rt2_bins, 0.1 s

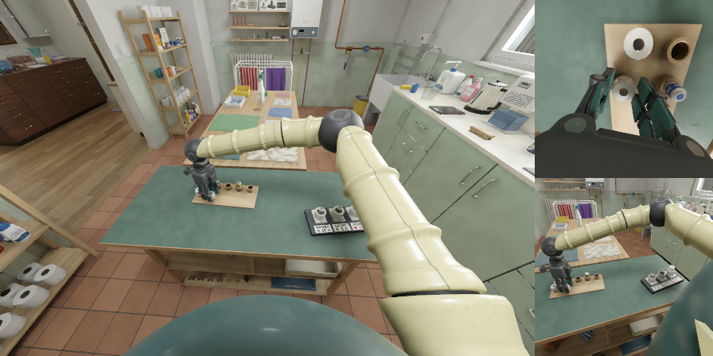R 659 296 49, 0 0 -100, 94 -34 0, 40. Camera 133 5 645, 73 5 -68, 6 -100 0

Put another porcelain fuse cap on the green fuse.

0 128 128 128 128 128 128 188
